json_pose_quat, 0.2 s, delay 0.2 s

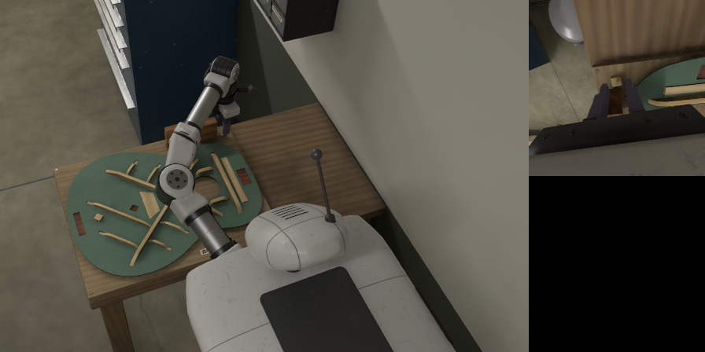R 822 -114 38, 0 0 -100, -100 -10 0, 27. Base. Camera -342 364 1404, 54 -30 -78, -40 -91 7
{"arm": {"position": [0.822, -0.114, 0.038], "rotation": [0.000, -0.741, 0.671, 0.003], "gripper": 0.027}, "base": [0.000, 0.000, 0.000]}

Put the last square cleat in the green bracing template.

{"arm": {"position": [0.823, -0.114, 0.034], "rotation": [0.001, -0.741, 0.671, 0.002]}}
